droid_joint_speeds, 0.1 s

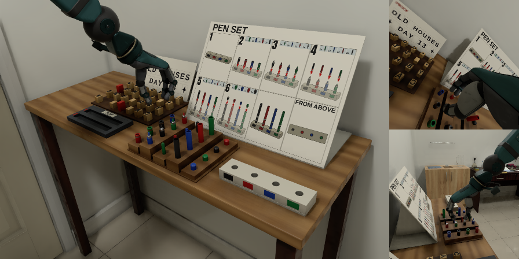R joints -6 25 116 2 0, 597 69 920, 0 0 -100, 99 10 0, 32, tips 15 23 124, 21 70 125, 4 71 125. Torso joints 605. Camera 322 -692 1257, 39 78 -48, 88 -48 -7

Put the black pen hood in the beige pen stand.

[0.00, 0.18, 0.02, -0.20, 0.00, 0.78, -0.009, -0.080, 0.018, 0.000, 0.047, 0.008, 0.000, 0.020, 0.008, 0.000]
